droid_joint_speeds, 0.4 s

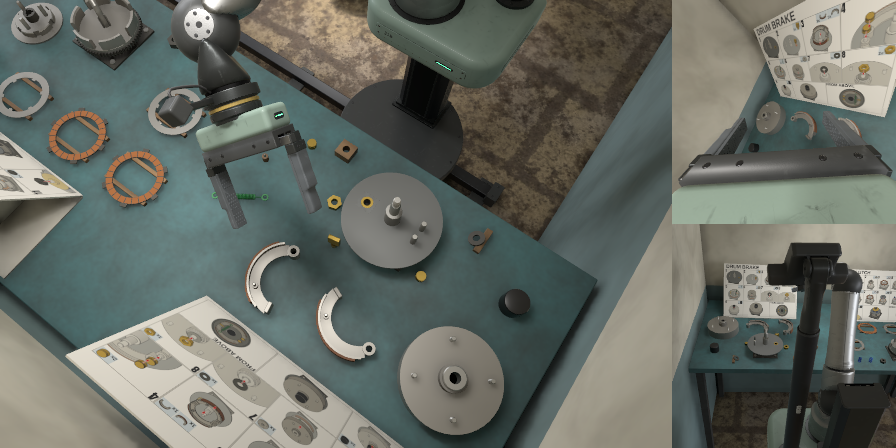R joints 7 24 4 91 -113 -52 -60, 674 122 276, 46 71 -52, 46 -70 -54, 110. Torso joints 484. Camera 811 318 863, -27 -19 -94, -58 81 0

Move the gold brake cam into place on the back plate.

[-0.13, 0.20, -0.12, -0.24, -0.43, -0.56, -1.02, 0.00, 0.003]
